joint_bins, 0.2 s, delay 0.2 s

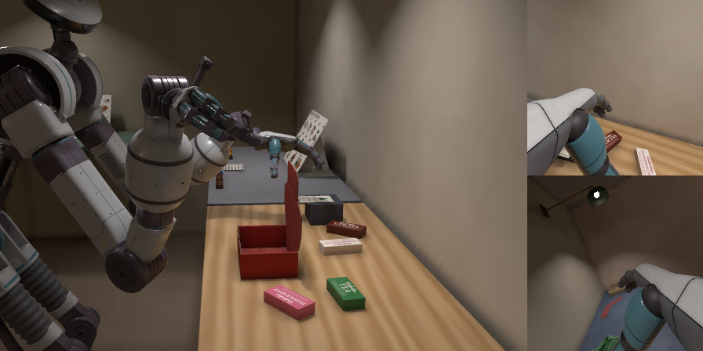R joints 56 8 32 135 -37 -83 60, 562 -640 430, 75 -48 -45, -37 -88 30, 119, tips 21 -25 146, 30 139 148, 6 139 149. L joints 51 13 -17 116 18 -72 64, 786 40 211, 35 -66 -67, -92 -37 -11, 119, tips 21 25 146, 30 -140 147, 6 -141 149. Torso joints 455. Base. Camera 499 -1501 566, 11 97 -23, 99 -12 0

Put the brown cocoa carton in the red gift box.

124 137 128 122 154 131 113 255 128 125 125 128 130 127 128 129 128 139 134 117 116 135 128 108 255 128 130 127 128 128 128 128 128 128 129 128 128 128
